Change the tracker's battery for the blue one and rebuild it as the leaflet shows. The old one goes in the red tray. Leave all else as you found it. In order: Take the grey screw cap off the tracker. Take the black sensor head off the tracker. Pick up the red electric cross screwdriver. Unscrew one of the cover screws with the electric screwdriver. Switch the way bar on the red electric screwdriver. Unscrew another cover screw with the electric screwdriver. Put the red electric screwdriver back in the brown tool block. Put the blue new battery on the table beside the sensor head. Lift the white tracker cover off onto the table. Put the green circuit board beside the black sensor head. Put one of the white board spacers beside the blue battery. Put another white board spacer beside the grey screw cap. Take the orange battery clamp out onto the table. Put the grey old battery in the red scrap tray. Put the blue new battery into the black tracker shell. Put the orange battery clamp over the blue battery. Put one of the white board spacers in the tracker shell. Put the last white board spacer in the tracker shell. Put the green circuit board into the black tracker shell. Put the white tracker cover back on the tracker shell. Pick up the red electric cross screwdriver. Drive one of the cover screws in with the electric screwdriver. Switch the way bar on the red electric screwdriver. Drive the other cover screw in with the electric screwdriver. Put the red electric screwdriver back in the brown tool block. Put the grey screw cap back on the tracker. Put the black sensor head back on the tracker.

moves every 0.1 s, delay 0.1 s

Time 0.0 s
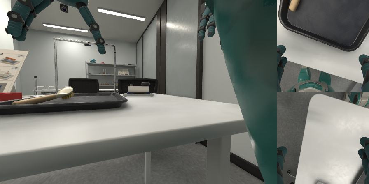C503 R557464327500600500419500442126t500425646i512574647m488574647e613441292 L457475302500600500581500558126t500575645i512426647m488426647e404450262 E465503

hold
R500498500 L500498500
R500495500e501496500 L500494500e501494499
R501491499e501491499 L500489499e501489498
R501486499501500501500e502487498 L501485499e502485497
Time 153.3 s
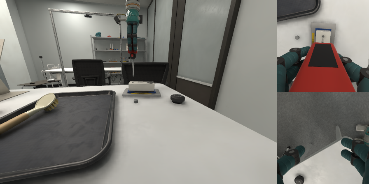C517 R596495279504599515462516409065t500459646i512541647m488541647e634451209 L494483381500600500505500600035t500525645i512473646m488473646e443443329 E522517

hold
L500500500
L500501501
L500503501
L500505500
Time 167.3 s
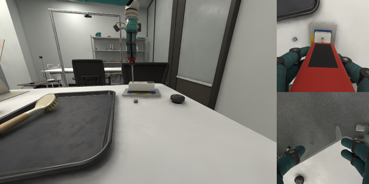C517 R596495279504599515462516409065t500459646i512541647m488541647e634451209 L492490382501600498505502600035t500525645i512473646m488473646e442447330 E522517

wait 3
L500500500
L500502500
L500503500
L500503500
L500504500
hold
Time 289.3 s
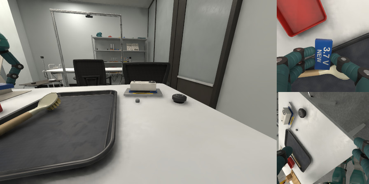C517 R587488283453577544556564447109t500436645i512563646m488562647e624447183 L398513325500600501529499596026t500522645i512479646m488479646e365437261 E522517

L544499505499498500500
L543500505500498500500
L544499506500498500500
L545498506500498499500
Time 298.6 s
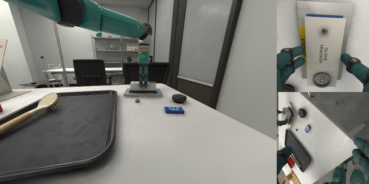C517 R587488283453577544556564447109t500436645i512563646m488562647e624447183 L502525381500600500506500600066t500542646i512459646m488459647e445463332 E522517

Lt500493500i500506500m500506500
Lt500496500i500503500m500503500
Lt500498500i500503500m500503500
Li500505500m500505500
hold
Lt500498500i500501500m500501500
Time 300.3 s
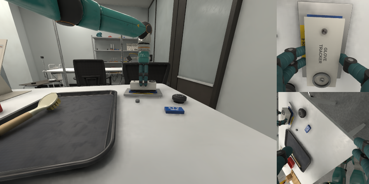C517 R587488283453577544556564447109t500436645i512563646m488562647e624447183 L502524381500600500506500600053t500535645i512465647m488465647e445462332 E522517

hold
L500499500
hold
hold
L500497500
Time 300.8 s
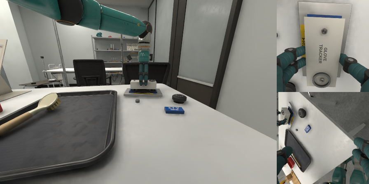C517 R587488283453577544556564447109t500436645i512563646m488562647e624447183 L502523381500600500506500600053t500535645i512465647m488465647e445462332 E522517

L500493500
L500491500
L500492500
L500492500
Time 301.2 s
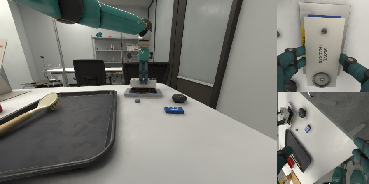C517 R587488283453577544556564447109t500436645i512563646m488562647e624447183 L502520381500600500506500600053t500535645i512465647m488465647e445461332 E522517

L500492500
L500492500
L500492500
L500491500
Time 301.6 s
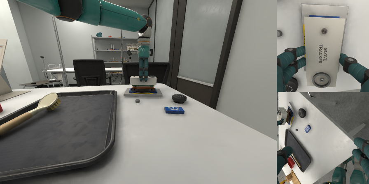C517 R587488283453577544556564447109t500436645i512563646m488562647e624447183 L502517381500600500506500600053t500535645i512465647m488465647e445459332 E522517

L500493500
L500496500
hold
hold
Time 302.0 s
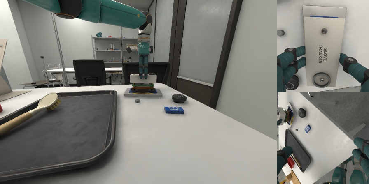C517 R587488283453577544556564447109t500436645i512563646m488562647e624447183 L502515381500600500506500600053t500535645i512465647m488465647e445458332 E522517

hold
L502496496
L504493491
L507490485
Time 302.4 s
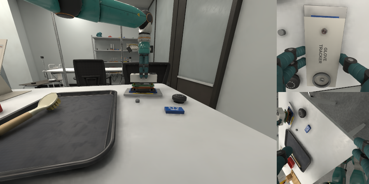C517 R587488283453577544556564447109t500436645i512563646m488562647e624447183 L502513379500600500506500600053t500535645i512465647m488465647e445457332 E522517

L509491479
L512494473
L514498468
L516501465
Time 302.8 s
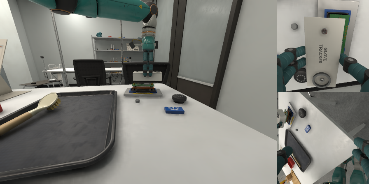C517 R587488283453577544555564447109t500436645i512563646m488562647e624447183 L507511368500600500507500600053t500535645i512465647m488465647e442456332 E522517

L516503465
L516503465
L516503465
L517502465
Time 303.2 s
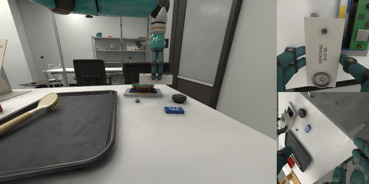C517 R587488283453577544555564447109t500436645i512563646m488562647e624447183 L514512353500600500506500600053t500535645i512465647m488465647e442456332 E522517

L517501465
L517501465
L517502465
L516502465e514495498
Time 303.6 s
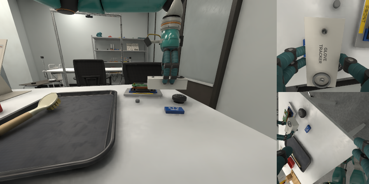C517 R587488283453577544556564447109t500436645i512563646m488562647e624447183 L522513337500600500506500600053t500535645i512465647m488465647e447456331 E522517

Re500500500 L516502465
L516502464
L515504463
L516503465
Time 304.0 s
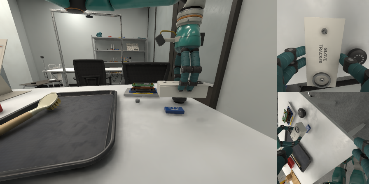C517 R587488283453577544556564447109t500436645i512563646m488562647e624447183 L528514322500600500506500600053t500535645i512465647m488465647e454455331 E522517

L516508466
L515512467
L514514469
L512518475
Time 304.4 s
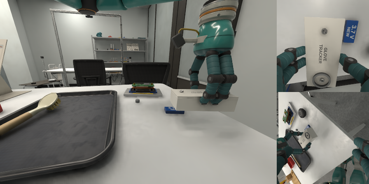C517 R587488283453577544556564447109t500436645i512563646m488562647e624447183 L535519307500600500506500600053t500535645i512465647m488465647e463458329 E522517

L510521481
L506523488
L503521494
L501515498e503505499
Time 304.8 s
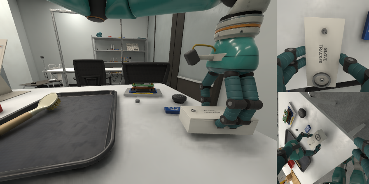C517 R587488283453577544556564447109t500436645i512563646m488562647e624447183 L538528301500600500506500600053t500535645i512465647m488465647e468463327 E522517

L501509500
L500503500
hold
hold
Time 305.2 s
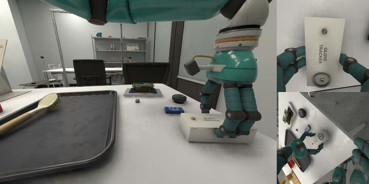C517 R587488283453577544556564447109t500436645i512563646m488562647e624447183 L538530301500600500506500600053t500535645i512465647m488465647e468463327 E522517

hold
L500501500
L500502500
L500503500
L500503500
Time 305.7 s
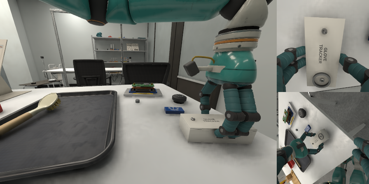C517 R587488283453577544556564447109t500436645i512563646m488562647e624447183 L538531301500600500506500600053t500535645i512465647m488465647e468464327 E522517

L500503499
L500503499
L500500500
hold
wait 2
